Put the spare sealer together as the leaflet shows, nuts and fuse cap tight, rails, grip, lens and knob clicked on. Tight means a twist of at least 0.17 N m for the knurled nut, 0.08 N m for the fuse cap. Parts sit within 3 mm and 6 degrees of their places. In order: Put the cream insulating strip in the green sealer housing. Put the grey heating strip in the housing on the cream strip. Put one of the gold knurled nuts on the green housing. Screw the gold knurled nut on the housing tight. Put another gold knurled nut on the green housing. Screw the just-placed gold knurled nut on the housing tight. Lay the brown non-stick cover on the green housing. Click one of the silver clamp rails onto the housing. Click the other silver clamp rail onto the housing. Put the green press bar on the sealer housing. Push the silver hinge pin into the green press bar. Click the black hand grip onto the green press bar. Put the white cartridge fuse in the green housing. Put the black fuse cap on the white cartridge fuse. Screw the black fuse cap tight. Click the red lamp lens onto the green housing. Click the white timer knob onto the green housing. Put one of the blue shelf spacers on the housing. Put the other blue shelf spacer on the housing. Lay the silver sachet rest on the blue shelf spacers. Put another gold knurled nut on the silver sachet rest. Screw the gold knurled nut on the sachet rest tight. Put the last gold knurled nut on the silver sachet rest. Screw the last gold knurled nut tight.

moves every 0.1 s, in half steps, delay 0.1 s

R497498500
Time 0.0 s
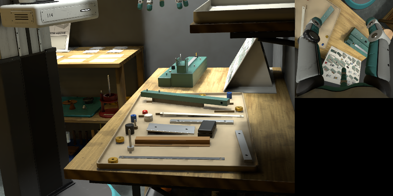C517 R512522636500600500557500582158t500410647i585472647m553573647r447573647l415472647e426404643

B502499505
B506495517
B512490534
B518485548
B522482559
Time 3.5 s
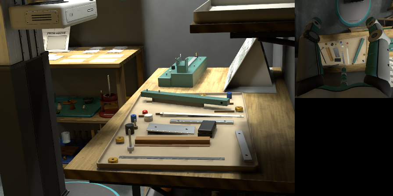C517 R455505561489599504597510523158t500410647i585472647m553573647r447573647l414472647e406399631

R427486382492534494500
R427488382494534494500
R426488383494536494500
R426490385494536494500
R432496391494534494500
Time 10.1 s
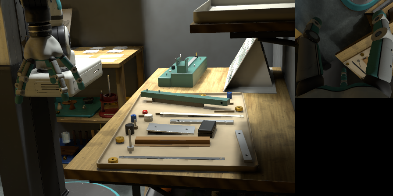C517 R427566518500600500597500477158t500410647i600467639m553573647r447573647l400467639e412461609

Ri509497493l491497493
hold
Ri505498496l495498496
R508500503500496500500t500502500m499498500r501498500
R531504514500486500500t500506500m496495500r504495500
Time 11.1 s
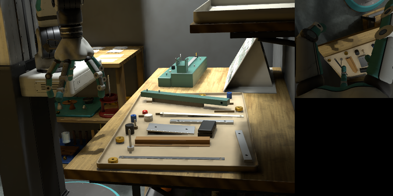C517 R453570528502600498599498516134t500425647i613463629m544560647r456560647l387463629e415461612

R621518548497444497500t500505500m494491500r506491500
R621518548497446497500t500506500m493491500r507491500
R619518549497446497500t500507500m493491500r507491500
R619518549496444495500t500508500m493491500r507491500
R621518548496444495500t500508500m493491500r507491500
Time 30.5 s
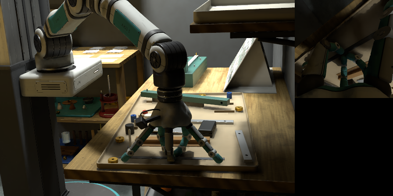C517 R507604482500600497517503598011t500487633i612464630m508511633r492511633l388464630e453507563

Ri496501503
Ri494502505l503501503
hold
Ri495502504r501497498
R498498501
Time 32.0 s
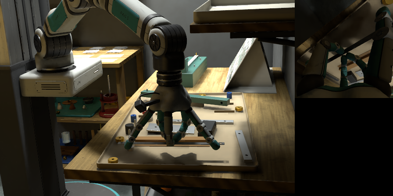C517 R507594483499600497517503598010t500487634i603467638m508511633r492511633l394466635e452503565

R500468506
R501438519500504500500
R506430554500512500500
R511442590500520500500
R517460616500526500500
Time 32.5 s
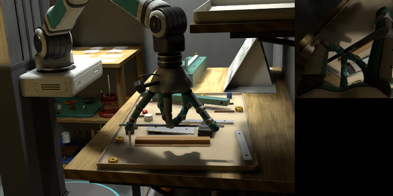C517 R509582493499600497525503597010t500487634i603467638m508511633r492511633l394466635e450491574

R520476630502530499500i499500501m500497498r500497498
R519486634502532499500
R519486634502532499500
R519486634502530499500
R519484632502530499500i501500499
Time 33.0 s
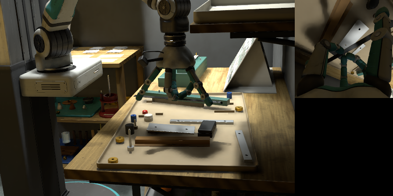C517 R515578529499600497552503585010t500487634i602467638m508511633r492511633l394466635e446475594

R519486632502532499500
R519486632502532499500
R519486632504530500500t500504496i499500500r499498499
R519484632504530500500
R520486631502530499500
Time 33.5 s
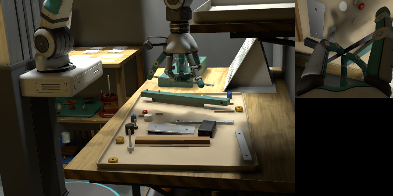C517 R520574562499600498573502568010t500487634i602467638m508511633r492511633l394466635e442468608

R520486631502530499500
R520486631502530499500
R520486631502532499500
R519486632504532500500
R520484631504530500500
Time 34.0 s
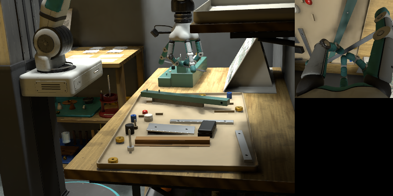C517 R527571602499600498591502541011t500487633i601467638m508511633r492511633l394466635e438464622

R520486630502530499500
R520486630502530499500
R520484631503530501500
R520486631503530501500
R520486631502530499500
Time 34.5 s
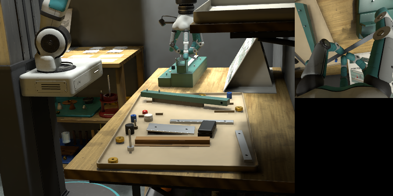C517 R533567638498600499599502513011t500487633i601467638m508511633r492511633l394466635e441465631

R520484631502532499500
R520484631504532499500
R520486631504530499500
R520486631502530499500
R520492625503530501500
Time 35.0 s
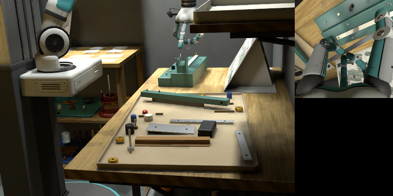C517 R538564671498600500599502486011t500487633i601467638m508511633r492511633l394466635e446468639

R516518608503524501500
R511548579502518499500
R506570543502510499500
R502576512502504499500
R499560498
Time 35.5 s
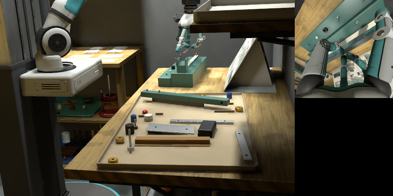C517 R542577693497600501595503469011t500487633i601467638m508511633r492511633l394466635e458478651

R497536497
R497514499
hold
R499498498
hold
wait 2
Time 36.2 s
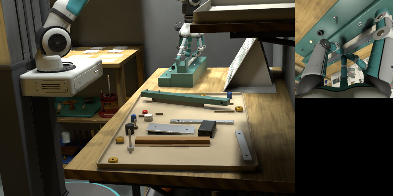C517 R542583693498600501595503469011t500487633i601467638m508511633r492511633l394466635e459479652

R497498497
R496498495
hold
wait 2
R495506498
R495514498
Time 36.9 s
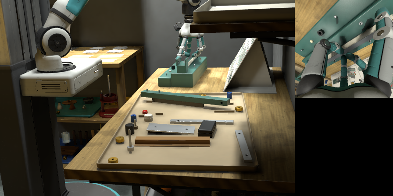C517 R542583692498600501595503469011t500487633i601467638m508511633r492511633l394466635e459479652

R497518499
R497516499501500497500
R497510499
hold
hold
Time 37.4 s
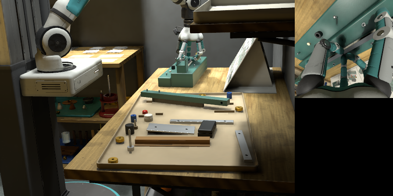C517 R542587692499600502595502469011t500487633i601467638m508511633r492511633l394466635e459479652

hold
Rt500502499m500499500r500499500l499500500
Rt500499500m500499500r500499500
Rm500501500r500501500
Rm501501500r499501500l500499500
Rt500498500i501500500m501502500r499502500l499500500
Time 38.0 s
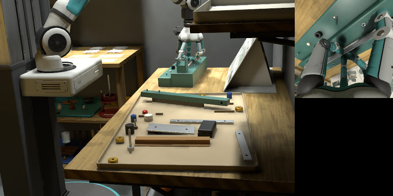C517 R542587692499600502595502469011t500486633i601467638m508511633r492511633l394466635e459479652

Rt500495500i506498496m503504500r497504500l497499497
Rt500493500i508497494m504505500r496506500l496499496
Rt500494499i508497493r497504500l496499497
Ri506498495l497499497
Ri504499496l496499497
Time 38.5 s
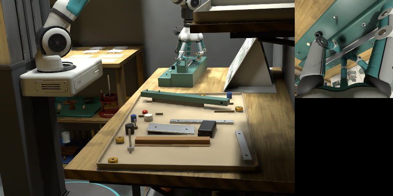C517 R542587692499600502595502469025t500479633i609464632m512516633r488516633l393465634e459479652

Ri503499498l495498496
hold
hold
R497482499
R497466499
R497460499
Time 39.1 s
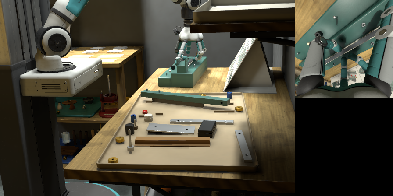C517 R542585692499600502595502469026t500479632i613463629m512517633r488517633l388464630e458478651

R499464498
R499478498
hold
hold
Rt500500501r499501500
R497496499t500492507m505507506r495507506
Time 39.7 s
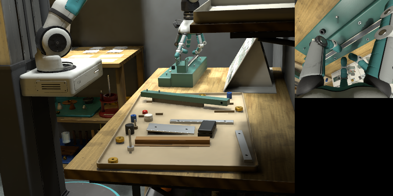C517 R542579692499600502595502469026t500479633i613463629m512517633r488517633l388464630e457477651

Rt500474515m518524516r483524516
Rt500449516m531542516r469542516
Rt500444508m532544509r468544509
Rm526536499r474536499
Rt500477496
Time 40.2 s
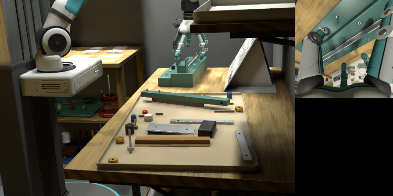C517 R542579692499600502595502469142t500420649i613463629m546563650r454564650l388464630e457477651

hold
hold
Rt500497499
Rt500499500
R497496499t500506500m499499500r501499500
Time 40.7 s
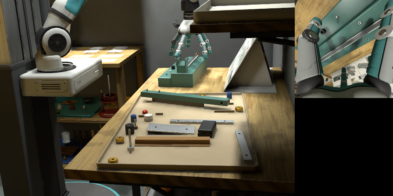C517 R542579692499600502595502469158t500409646i613463629m553572647r448572647l388464630e457477651

R499480496500502500500t500511500m497496500r503496500
R498462490500506500500t500512500m495493500r505493500
R498456477500518500500t500510500m494492500r506492500
R498460462500532500500t500507500m494492499r506492499
R498466445500546500500t500506500m494492500r506492500
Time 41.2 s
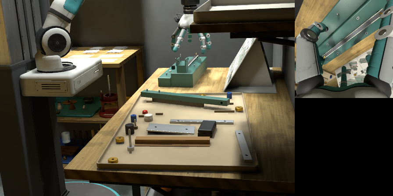C517 R542572689499600502592502460141t500423647i613463629m547564647r453564647l388464630e455475649

R498474434499556498500t500504500m494492500r506491500
R499486425499562498500t500504500m494491500r506491500
R497498420500566500500t500505500m494491500r506491500
R496504418500568500500t500507500m494491500r506491500
R499504419499568498500t500508500m494491500r507491500
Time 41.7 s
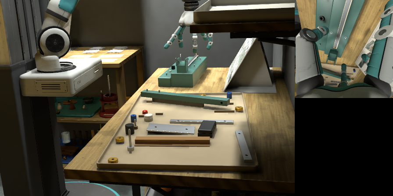C517 R541568667501600502550502413113t500432647i613463629m537551647r463550647l388464630e449470640

R499504419499568498500t500508500m493491500r507491500
R499502419500568500500t500508500m493491500r507491500
R497504420502568499500t500508500m493491500r507491500
R497504420501568497500t500507500m493490500r507490500
R497502420501568497500t500508500m493490500r507490500
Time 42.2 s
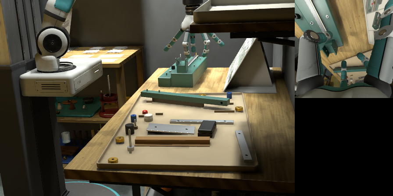C517 R541570645503600502487503401083t500445647i613463629m528538647r473537647l388464630e446468633

R499504419502568499500t500510500m493490500r507490500
R499504419502568499500t500511500m493490500r507490500
R499504419502568499500t500511500m493490500r507490500
R497506420502568499500t500511499m496495499r504495499
R498510422502568499500t500511499m496495499r504495499
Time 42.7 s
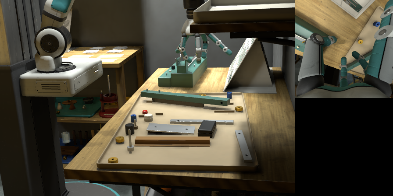C517 R541572623505600502429505430050t500460647i613463629m518524647r483524647l388464630e445467626

R498516423502564499500t500512500
R499524430504558499500t500506500m499499500r500499500
R499536447502544499500t500505498i499501501m496494498r504495498l500500499
R498546467499528498500t500501500i500501500m499499500r500499500l499500499
R497552482499516498500t500504500
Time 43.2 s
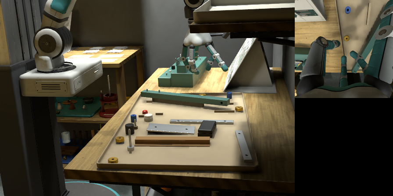C517 R541579608506600502405506468037t500471646i612464630m515520646r485520646l389464631e448468622

R498550488500508500500t500507498i499500501m497496498r503496498l499500499
R498544494t500500501i501499499m501501501r499501501l497499497
R497536499t500500501
R497520499499500498500t500504499i498500501m498497499r502498499l498499498
Rt500501500i500500499m501502500r499502500l496499496
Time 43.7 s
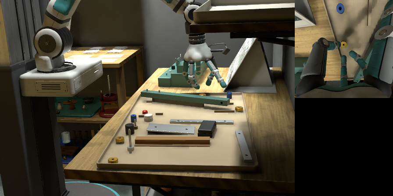C517 R541591606506600502404506474035t500473646i613463629m515520646r485520646l390464632e454472620

Ri501500499r499501500
Rm502503501
R498500501r499501501
R500514500500506500500l497499497
R503526501502510499500
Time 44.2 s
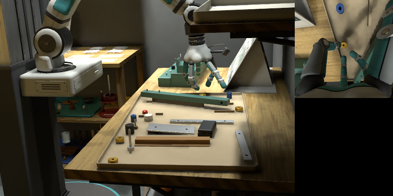C517 R541592606507600501404507475035t500475646i613463628m515521646r485521646l390464632e454472620

R504528500502508499500l496499496
R502524499
R499520498
R497518499
R497512499
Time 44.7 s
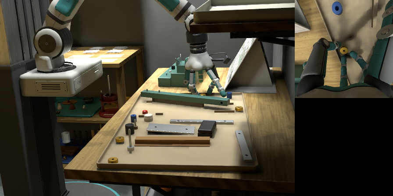C517 R542600606507600502402507479036t500475646i613463629m515521646r484521647l389464631e458475619

hold
hold
Rt500503500m498498500r502498500l498499498
Rt500504500m498497500r503497500
Rm498497500r503497500
Rt500504500m498497500r503497500
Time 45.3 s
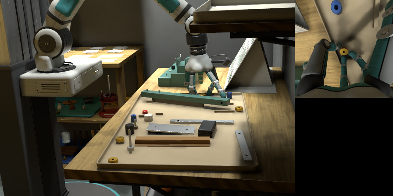C517 R542600606507600502402507479029t500478646i613463629m513519646r487518646l388464631e459475619

Rt500504500m498497500r502497500
Rt500504500m498497500r502497500
Rt500504500m498497500r502497500
Rt500500501m498497500r502497500
Rt500503498i499500501m498498499r501498499
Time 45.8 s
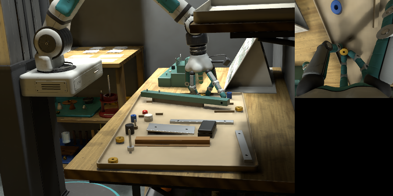C517 R542600606507600502402507479022t500482647i613463629m511516647r489515647l388464630e459475619

Rt500512493i495501504m494492495r506492495l501500501
Rt500521487i494502505m490486490r510486490l504501504
Rt500522486i494502505m489484488r512484488l507502506
Ri494502505l507502506
R497490499i494502505l506502505
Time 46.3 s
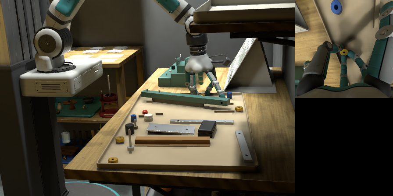C517 R542600606507600502402507479018t500484645i607465633m510514646r490514646l393465634e459475619

R497478499i494502505m489485489l506502504
R497464499i494502504
R495456498i494502504l503501502
R495462498i494502504l505502503
R497480499i493502504r513485488l506502504
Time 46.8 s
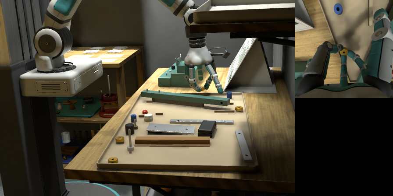C517 R542593606507600502402507479018t500484645i599468640m510514645r490514646l400467639e455473620

Ri493502504
hold
Ri496502502m488485489
R497494499
R497480499e502482499
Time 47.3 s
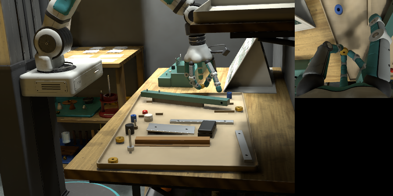C517 R542591606507600502402507479018t500484645i590471645m510514645r490514646l406469643e454472620

R497462499e502464499
R499452498e500456500
R497450499e498458501
R497450499e498458501
R497460499e504460500
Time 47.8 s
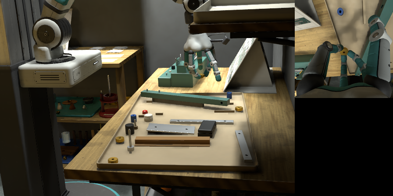C517 R542579606507600502402507479018t500484645i590471645m510514645r490514646l406469643e453461620

R499476498e508470499
hold
hold
Rt500519488i499500500
hold
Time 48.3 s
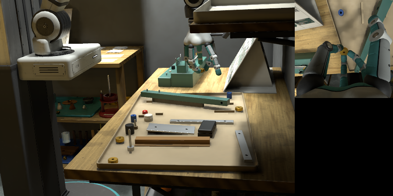C517 R542577606507600502402507479018t500484645i590471645m510514645r490514646l406469643e454457620

hold
R497498499 B500504500
B501513499
B502522498
B503521498
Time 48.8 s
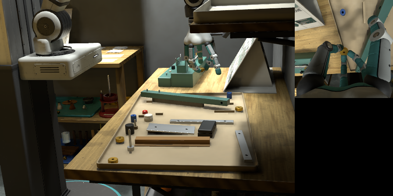C517 R542577609507600502402507479018t500484645i589471645m510514645r490514646l406469643e455457622

B502511499
hold
hold
hold
hold
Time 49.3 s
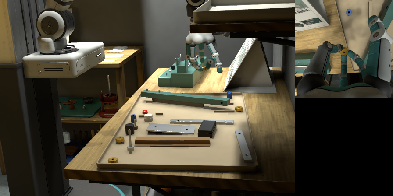C517 R544577612507600502402507480018t500484645i589471645m510514645r490514646l406469643e457457627

hold
hold
hold
R497468503500496500500
R498442516500486500500
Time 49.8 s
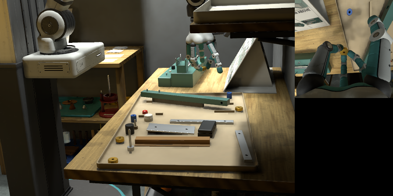C517 R544574613507600502403507478018t500484645i589471645m510514645r490514646l406469643e455456627

R501442553496458500500
R504458593494428500500
R506480620493408503500
R504498627493400505500
R503508630495398504500
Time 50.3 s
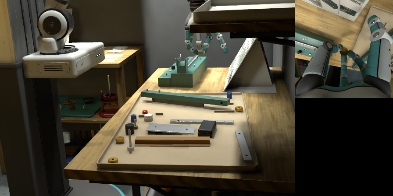C517 R546566635505600500431503428018t500484645i589471645m510514645r490514646l406469643e452454634

R506508631495398504500m487485489r514485488
R504508632495398504500
R506508631498398505500
R505506629500398504500
R505506629500398504500
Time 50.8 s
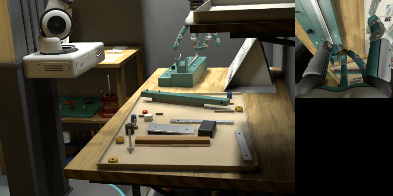C517 R548568671501600498521498402018t500484645i589471645m510515646r490514646l406469643e459459647

R503506630500398506500
R503508630500398506500
R505508629500398506500
R504510627500400506500
R502520611502412506500
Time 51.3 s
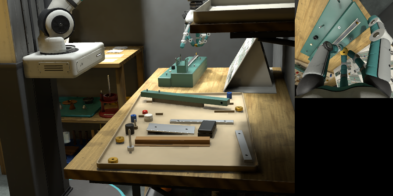C517 R550571711497600495596501471018t500484645i589471645m510515646r490514646l406469643e468472667

R501530585504432505500
R500530545503462503500
R501526513
R499512498
hold
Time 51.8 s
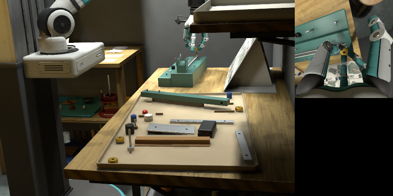C517 R551579723496600496600504504018t500484645i589471645m510515646r490514646l406469643e472481674

hold
hold
R499506496502500499500
R499514496t500518489m486485488
R499516496502500499500
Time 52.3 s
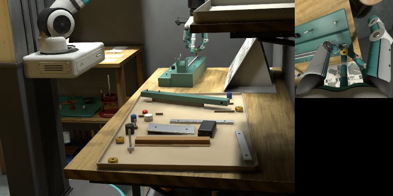C517 R551580723496600497600504504018t500484645i589471645m510515646r490514646l406469643e472481674

R497514499
hold
R497500499
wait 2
Rt500509495m493492494r508492494
Rt500501500m500499500r500499500
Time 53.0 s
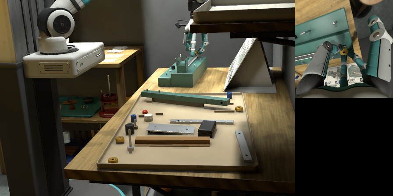C517 R551583723496600497600504504018t500484645i589471645m510515646r490514646l406469643e473482674

Rt500499500m500501500r500501500
Rm500501500r500501500
Rt500500499r500501499
Rt500499499i502499499m500501499l499500499
Rt500498499m501502499r499501499
Rr499501500
